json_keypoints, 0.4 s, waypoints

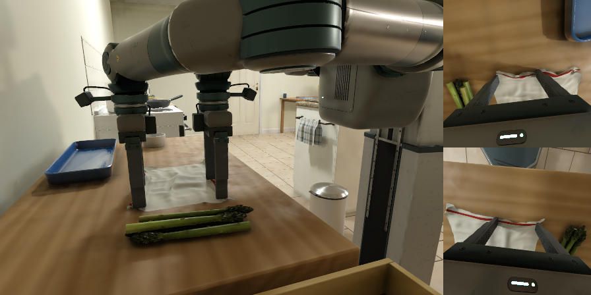R 497 186 13, 0 0 -100, -13 99 0, 105. L 662 204 13, 0 0 -100, 18 -98 0, 104. Base. Camera 539 742 235, -10 -96 -24, -99 11 -2
{"right": {"points": [497.1, 185.5, 133.2, 504.6, 123.6, 13.1, 488.9, 247.5, 13.2]}, "left": {"points": [662.1, 204.2, 133.1, 673.4, 143.1, 13.2, 651.0, 265.1, 13.1]}, "base": [0.0, 0.0, 0.000]}

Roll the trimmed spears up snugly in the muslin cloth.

{"right": {"points": [487.7, 185.1, 128.1, 496.0, 118.4, 8.9, 479.4, 249.3, 7.4]}, "left": {"points": [674.6, 209.0, 126.9, 685.9, 145.7, 6.2, 661.7, 274.3, 7.5]}}
